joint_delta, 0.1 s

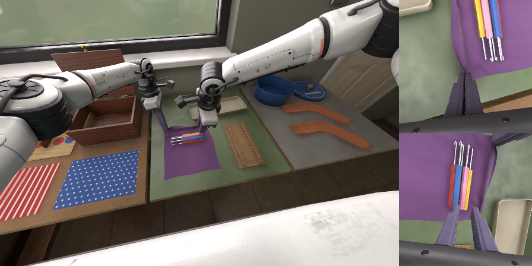R joints 111 22 -123 102 -89 56 -12, 500 -84 70, 24 6 -97, 97 -1 24, 24. L joints 88 3 -112 35 -61 83 -62, 567 76 24, -21 -10 -97, -98 3 21, 2. Torso joints 304. Base. Head -10 52. Camera 144 -13 496, 61 -11 -79, -17 -98 0

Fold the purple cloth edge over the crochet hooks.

R478514520431580531390500 L500499500498500501499498 E500500
